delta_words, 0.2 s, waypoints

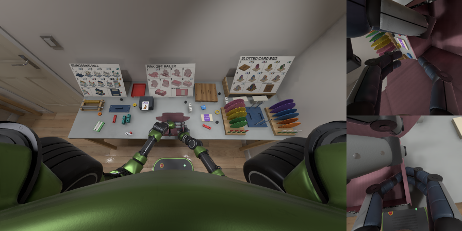R 83 921 310, 5 75 66, 100 0 -8, 1, tips 0 -9 144, 12 9 145, -12 10 144. L 71 858 340, 86 42 27, -50 72 48, 36, tips 0 40 150, 12 -13 147, -12 -13 147. Base. Head 0 64. Camera 951, 0 90 43, 100 0 0

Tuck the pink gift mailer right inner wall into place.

R up 7 tipnear 1 open 2t500499500i500502500m500502500 L left 35 up 13 near 9 tipnear 2 ccw 3 tipleft 1 close 8t500485497i500492500m500492500 B500500500 E500500
